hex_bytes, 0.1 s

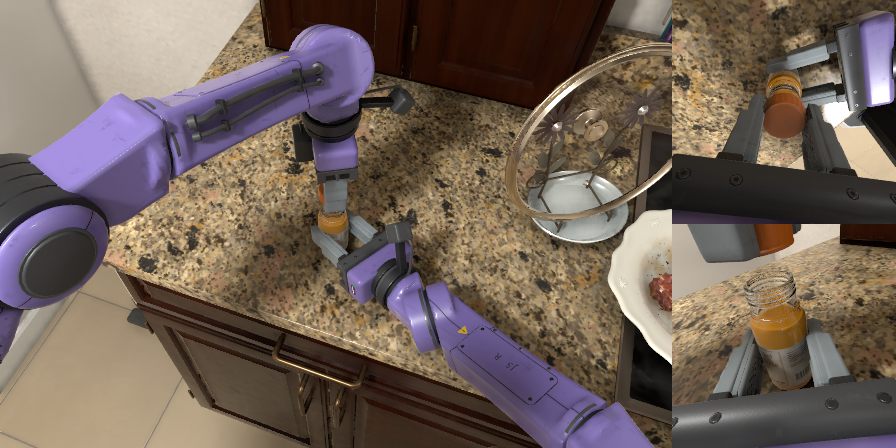R -11 705 487, -60 17 78, 79 0 61, 42. L -10 615 488, 0 100 0, 15 0 -99, 38. Camera 748, -1 82 57, 100 1 0

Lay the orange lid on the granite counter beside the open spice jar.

800800800800800800A8173A77F80E800800800FFF
